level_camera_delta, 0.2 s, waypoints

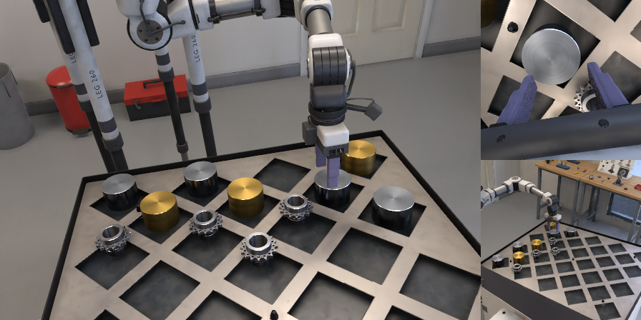R 127 596 642, 2 99 -12, 15 -12 -98, 64. Base. Camera 676, -5 65 76, 100 8 0

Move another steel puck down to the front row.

R516526508500500500530
